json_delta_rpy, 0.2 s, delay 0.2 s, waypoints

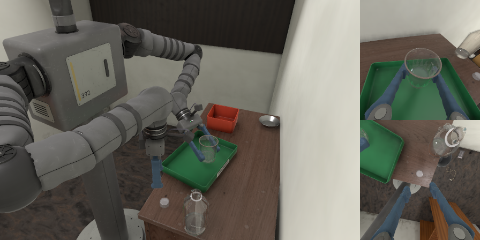R 398 -88 141, -1 -1 -100, 53 -85 0, 56. L 463 165 64, 79 -32 -52, -38 -93 0, 65. Camera 718 -519 695, -41 73 -55, 87 49 0

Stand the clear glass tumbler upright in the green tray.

{"right": {"position": {"x": 14.2, "y": 8.2, "z": -52.8}, "rotation": {"roll": 0.2, "pitch": -0.4, "yaw": 3.5}}, "left": {"position": {"x": 0.0, "y": 1.3, "z": -23.4}, "rotation": {"roll": 0.0, "pitch": 0.0, "yaw": 0.4}, "grip": 0.45}}
